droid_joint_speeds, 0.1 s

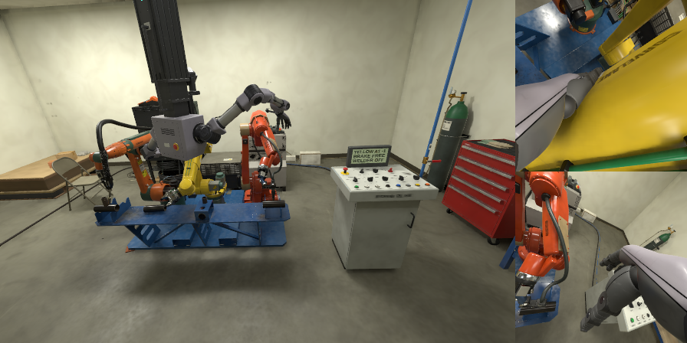R joints -28 138 82 -33 32 170, 591 -421 1378, 0 0 -100, 100 0 0, 96, tips 15 -12 123, 26 105 124, 5 106 125, -16 106 122, -40 102 103. L joints -8 52 92 63 -50 114, 485 519 1004, 64 -64 -42, -5 -58 81, 28, tips 56 -104 74, 30 -144 97, 5 -150 106, -20 -145 98, -44 -122 86. Torso joints 624. Base. Camera -887 -1141 1744, 77 50 -40, 52 -85 -5

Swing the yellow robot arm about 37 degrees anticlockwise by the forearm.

[0.00, 0.00, 0.00, 0.00, 0.00, 0.00, 0.00, 0.000, 0.000, 0.000, 0.000, 0.000, 0.000, 0.000, 0.000, 0.000, 0.000, 0.000, 0.000, 0.000, 0.000, 0.000, 0.10, -0.12, 0.02, -0.12, -0.14, 0.12, 0.69, 0.000, 0.000, 0.000, 0.000, 0.000, 0.000, 0.000, 0.000, 0.000, 0.000, 0.000, 0.000, 0.000, 0.000, 0.000, 0.000, 0.000, 0.000, 0.00]
